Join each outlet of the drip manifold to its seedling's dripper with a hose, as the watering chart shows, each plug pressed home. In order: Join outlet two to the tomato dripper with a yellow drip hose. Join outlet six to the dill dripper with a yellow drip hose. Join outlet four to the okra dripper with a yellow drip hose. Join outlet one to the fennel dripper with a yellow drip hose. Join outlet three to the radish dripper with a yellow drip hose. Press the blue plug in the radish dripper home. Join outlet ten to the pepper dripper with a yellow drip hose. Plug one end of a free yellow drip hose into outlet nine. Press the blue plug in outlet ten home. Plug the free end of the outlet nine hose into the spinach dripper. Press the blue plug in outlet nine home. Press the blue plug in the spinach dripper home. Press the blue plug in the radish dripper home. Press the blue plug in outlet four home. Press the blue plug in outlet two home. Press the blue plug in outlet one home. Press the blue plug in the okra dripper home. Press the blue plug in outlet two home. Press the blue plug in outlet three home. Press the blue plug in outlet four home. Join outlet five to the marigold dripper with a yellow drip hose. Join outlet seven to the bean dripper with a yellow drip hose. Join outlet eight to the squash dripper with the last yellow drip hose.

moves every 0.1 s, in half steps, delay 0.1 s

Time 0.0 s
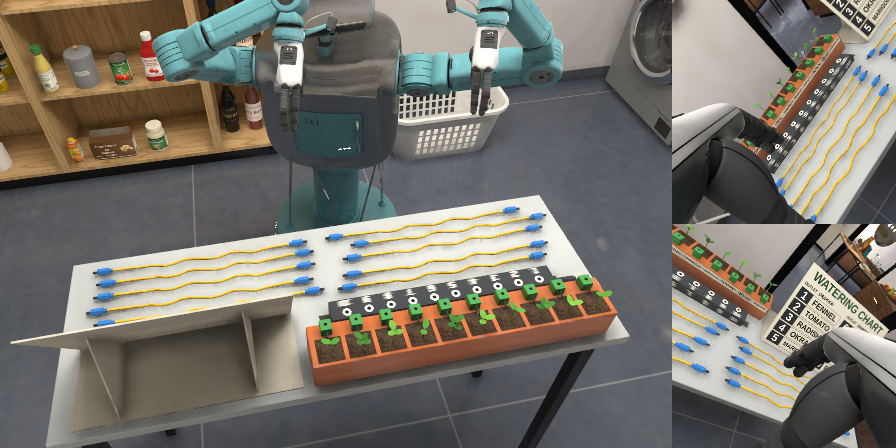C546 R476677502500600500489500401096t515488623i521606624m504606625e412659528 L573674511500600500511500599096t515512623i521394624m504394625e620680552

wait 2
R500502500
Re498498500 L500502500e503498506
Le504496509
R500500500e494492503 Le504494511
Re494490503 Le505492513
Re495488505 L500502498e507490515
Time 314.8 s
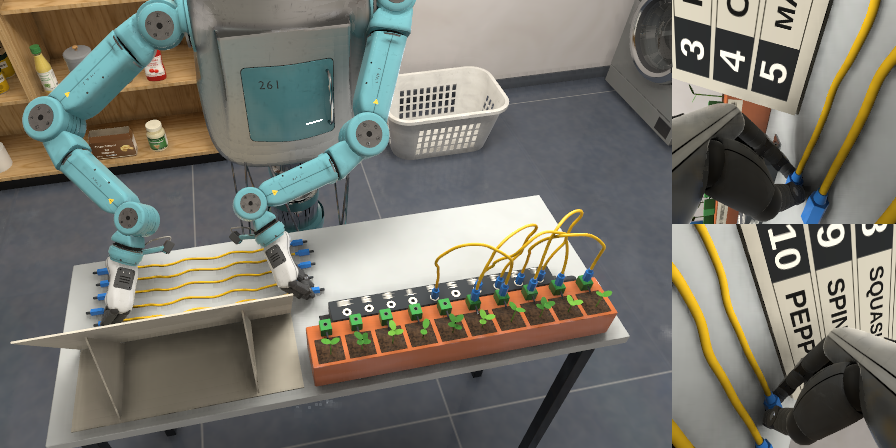C546 R380741412445582486521497402001t514535624i516558626m507544566e351674489 L482741431557582507483503599001t514465624i516442626m507456566e512686489

R503466506t506535483i507465480m500501498 L494466501t506466483i507535480m500500497e507484484
R509460506t505528488i506471486m500501498 L498458502500498500500t505472488i505529486e514478479
R524458508499502494500t504521492i504478490m500501497 L509458504497496505500t504479493i504522491m500500497e528486485
R540460509497506486500t503518494i503481493 L520462507492494512500t504483494i503519492m500499498e542504496
R557464510494508479500m500501499 L532468506487490517500t504481493i504521491e554514504
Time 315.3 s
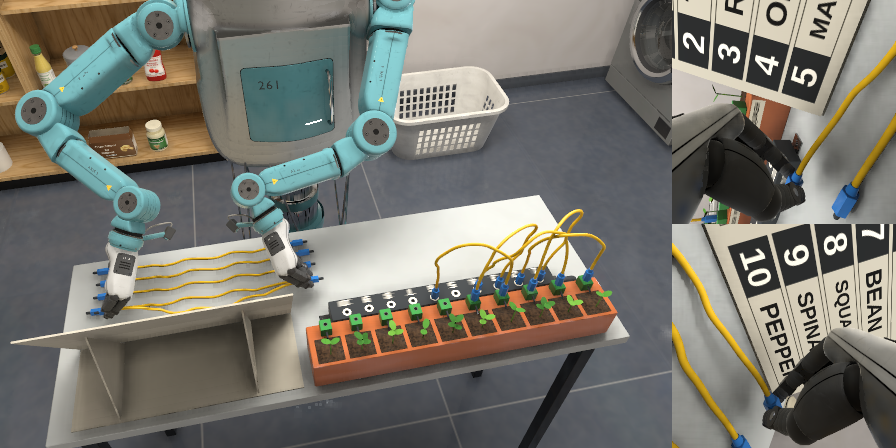C546 R387730414450585486518494402003t514534624i516558626m507545562e350671489 L484730432552585506480506598002t514466624i516442626m507455562e518683486

R569468511493510475500t504519493 L542472506483486519500t505476490i505524489
R573472511492512471500 L546476508482484522500t505472488i506527487
R576476512492512469500 L551480511482484524500t505469486i506531484
R578478512494512469500 L551482511482484524500t506465483i507534481
R578482512494512469500 L550482509480484524500t506462480i508537478
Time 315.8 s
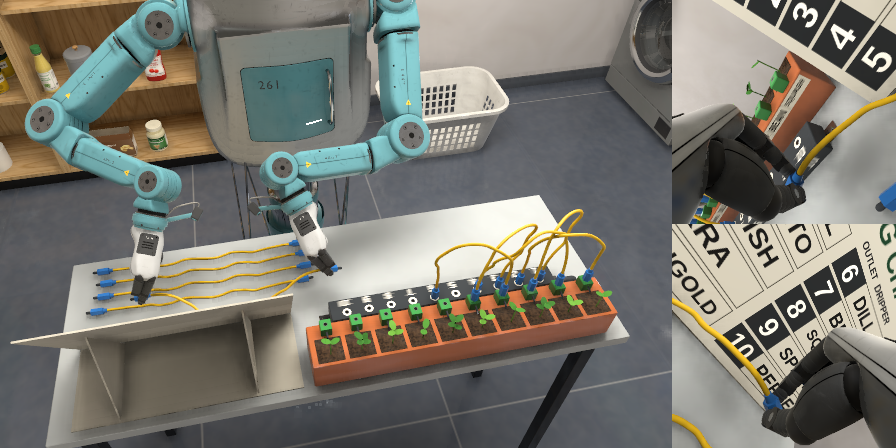C546 R406724417471594484506485401003t514534624i516558626m507546562e355677487 L495725434534594497465515593002t514466624i516443626m507455562e536688490

R576484514492512467500e529532492 L549484509480484524500t507463481
R577488520492512467500e532532496 L547486510480484524500t506465483i507534480
R577492518492512469500e536538499 L547488510482484524500t507465482i507535479
R576494514492512469500e541542502 L549488511482486524500t506471487i506530485
R574498513492512467500e543542504 L549488509482486522500t505477491i504523490m500499499
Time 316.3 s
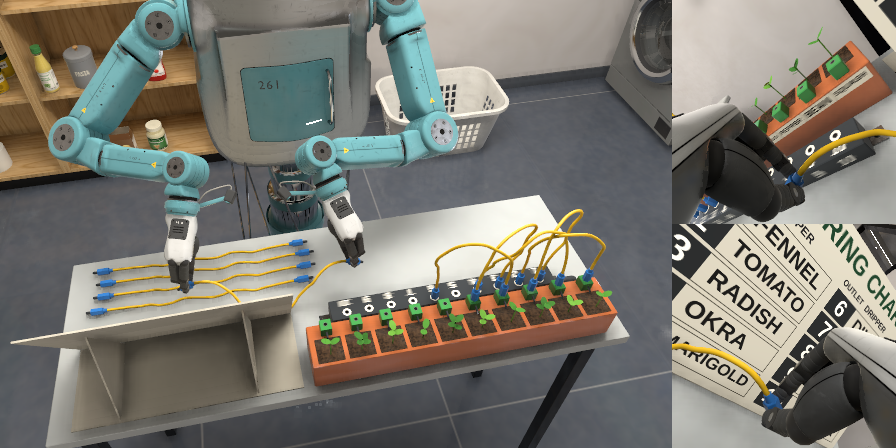C546 R430720421501597477487478403003t514534624i516558626m507546562e364687486 L508721436510598482447521582002t513466624i516443626m507455562e552692499

R573498511492512467500e544540508 L548488507482484522500t505482494i503518493
R573502511492512467500t503520493i504478491m500499501e547540510 L546488508482486522500
R573504509492512467500t503519493i504479491 L546488508482486522500t504482494m500501501e548498540
R571504507492512469500t503522492i504476490 L544490508484486521500
R566504506492512469500t503518494i502480492 L542492506483488519500
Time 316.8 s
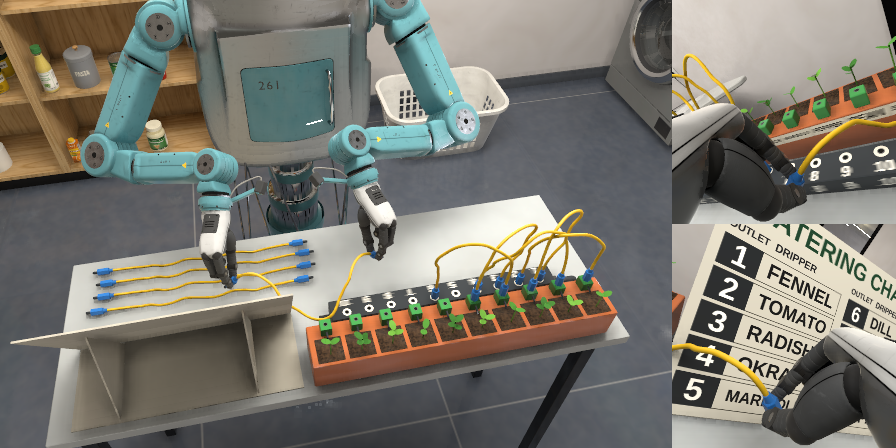C546 R448721422524592469470477407002t514534624i518558626m507545563e377698489 L519718437495595468433521572003t515466624i516442626m507455562e565693510

R566504504492512467500t504522491i502477489 L542492506483488519500
R567504502492512467500t505526490i503473487 L542492504483488519500
R567502502492512467500t505530487i505470485 L542494504483488519500
R567502502492512467500t506534484i507468482e552522517 L542494504483486519500
R567502502492512469500t506537481i507465479 L542494506484486521500
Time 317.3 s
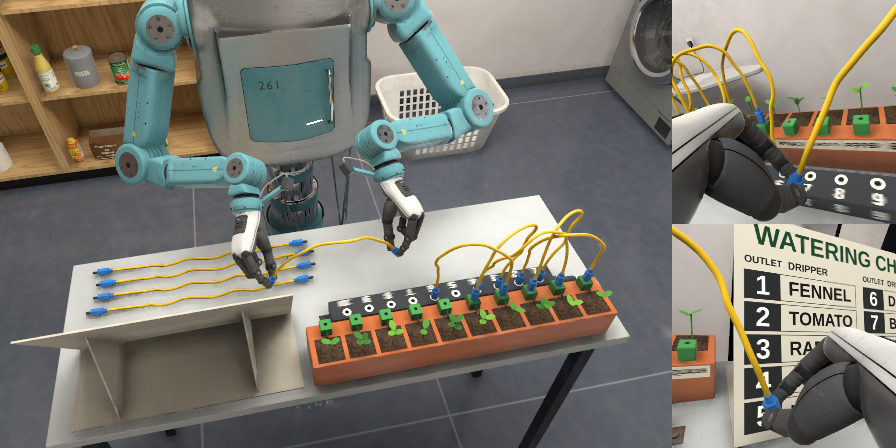C546 R469721422548577458452483414002t514534624i516557626m507545563e392706494 L531715438482585451421517559003t515466624i516442626m507455562e574692522

R569502499492512469500t506536482i507466480 L544494506484488521500
R573502497492512467500t505530487i506471485 L546492508484488521500e535482544
R574502494492512467500t504523491i504477490m500501499 L548492507482486522500e533480545
R572504493492510471500t504518494i503482493 L548492507482486522500e527482546
R570504493494508477500t504521492i504480491 L544494508484486521500e522482543
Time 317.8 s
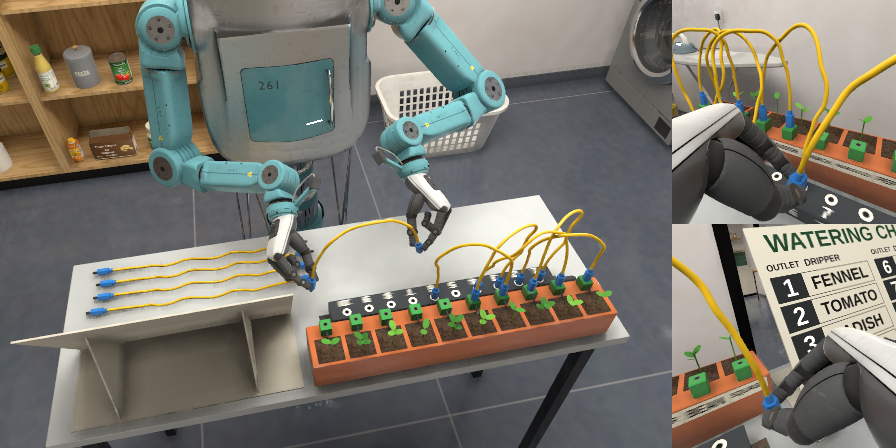C546 R487721420561559448440491420003t514534624i516558626m507545562e409709498 L542713439473573437413509548003t515466624i516442626m507455562e582688534

R561506489495506485500 L540494507485488519500
R548512483499504492500t503519494i501481492m500500501 L538496505486490515500
R533520482t504518494i498481492 L529498503490492510500
R521524484t506518494 L518498501493494507500
R512524486i503482493 L512498500497496505500
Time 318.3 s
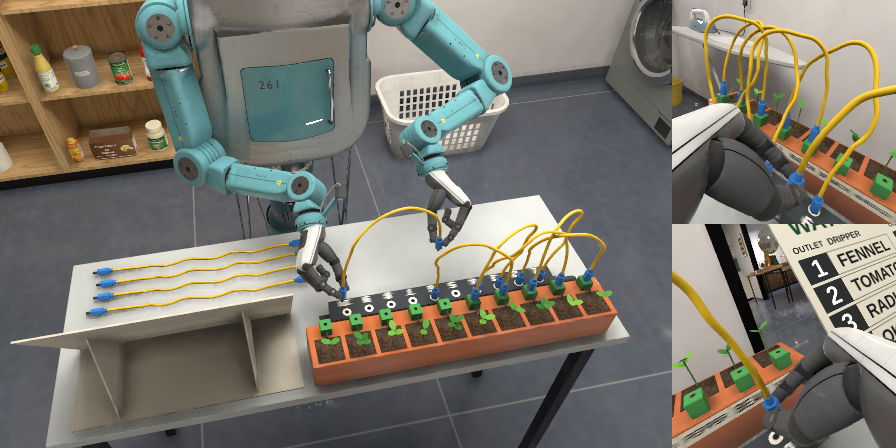C546 R499725416564554445437494422003t514533624i516557626m507546563e421708497 L551711440470562427408501539003t515466624i516442626m507455562e586685542

R506520489 L508498500496498503500
R503512493t504520493 L504500501
hold
hold
hold
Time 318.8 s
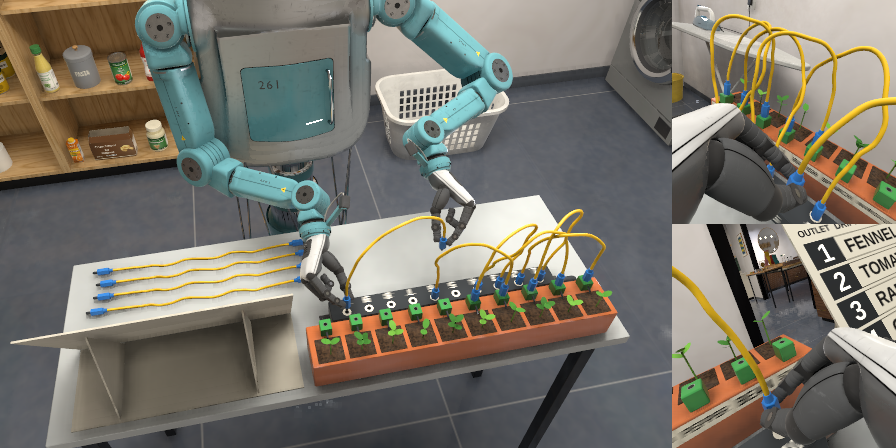C546 R500728415564554445438494422003t515534624i517558626m507546563e422707496 L551711440470561426408501539003t515466624i516442626m507455562e586684543

hold
hold
hold
L498498500
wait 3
R500502500e497500493
R500504500505498503500
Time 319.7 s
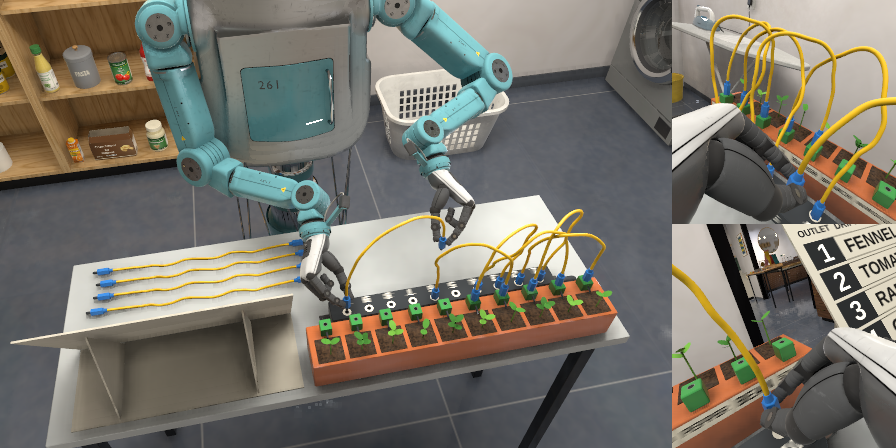C546 R500728415564554445438494422003t515534624i517558626m507546563e422707496 L551711440470561426408501539003t515466624i516442626m507455562e586684543

R500506498507498505500
R500504498
R500506500
R500506500
R500506500
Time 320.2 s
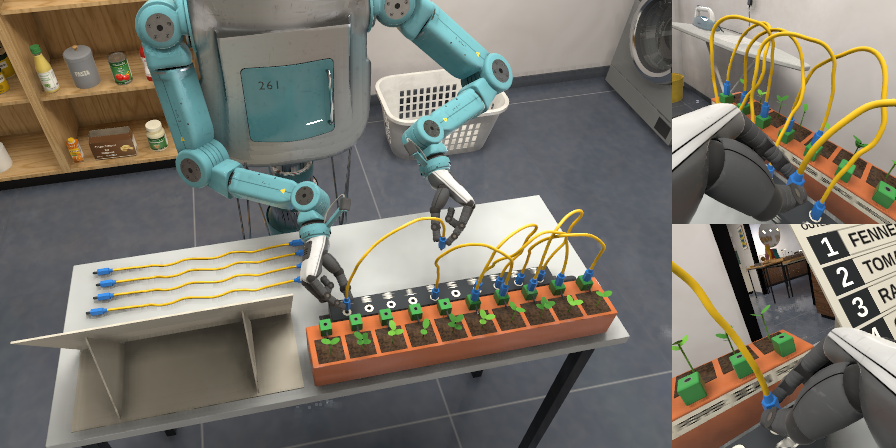C546 R500729415563557447438495421003t515534624i517558626m507546563e422707495 L551711440470561426408501539003t515466624i516442626m507455562e586684542

R500508500
R500510500
R500510500
R500510500
Rt502523491i503478490
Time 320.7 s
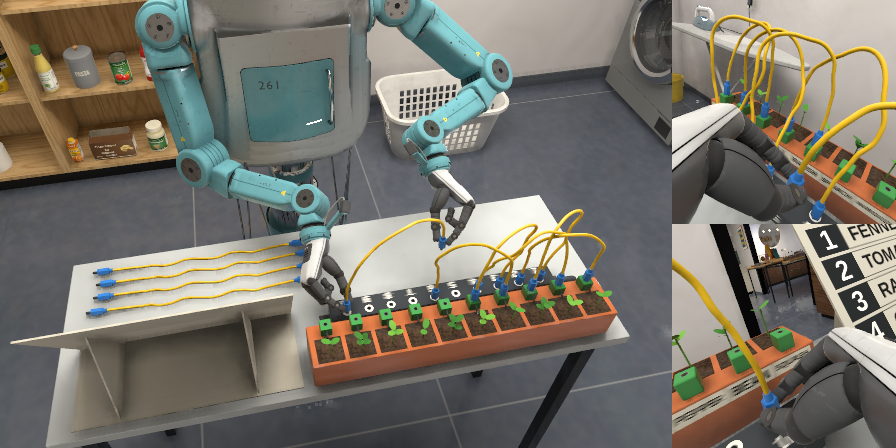C546 R500731415563556447438495421003t517534624i517558626m507546563e422707495 L551711440470561426408501539003t515466624i516442626m507455562e586684543

Rt502527489i504474488
Rt502530487i504470485
Rt503533484i504467482
R500506498t505538480i507463478
R500510500
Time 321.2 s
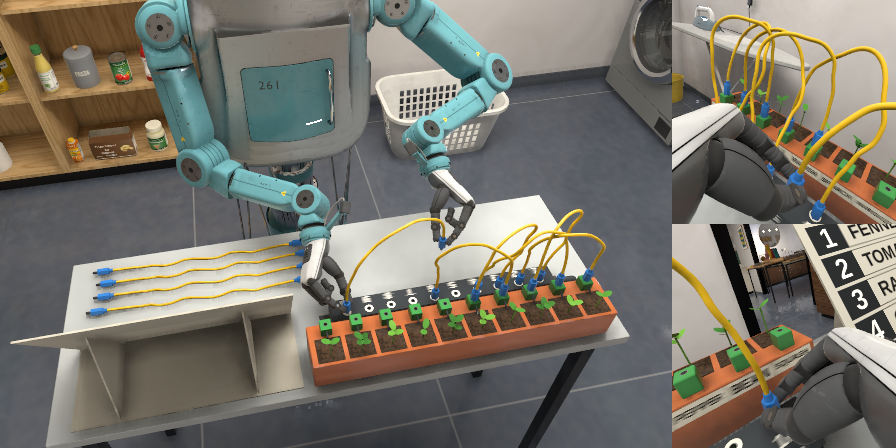C546 R500732415563556447438495421002t516535624i516557626m507546563e422707495 L551711440470561426408501539003t515466624i516442626m507455562e586684543

R500514500
R500514500
R500514500
R500516500
hold
